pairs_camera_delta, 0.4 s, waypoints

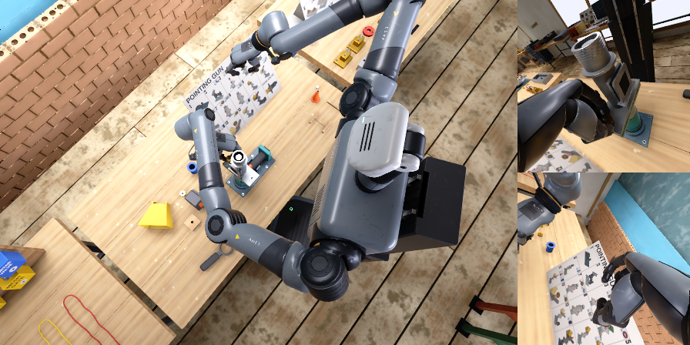R -53 -354 1122, -1 30 96, -100 5 -2, 16, tips 17 24 108, 26 68 109, 6 44 75, -13 40 66. L -112 -55 1181, 2 45 89, -99 12 -4, 16, tips 16 -31 124, 25 -65 125, 6 -62 124, -14 -43 56. Base. Camera 1302, 0 -29 -96

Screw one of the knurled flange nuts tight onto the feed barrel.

R: position x=-1 y=+1 z=-1 grip=-1 thumb thumb_x=+0 thumb_y=+0 thumb_z=+0 index index_x=+0 index_y=+0 index_z=+0 middle middle_x=+0 middle_y=+0 middle_z=+0 ring ring_x=+0 ring_y=+0 ring_z=-1 | L: position x=+0 y=+1 z=+2 rotation rx=-0.4 ry=-12.6 rz=-40.4 grip=+5 thumb thumb_x=+0 thumb_y=+0 thumb_z=-1 index index_x=+0 index_y=-2 index_z=+0 middle middle_x=+0 middle_y=-3 middle_z=+0 ring ring_x=+0 ring_y=+0 ring_z=+0 | base forward=+0 left=+0 turn_left=+0.0
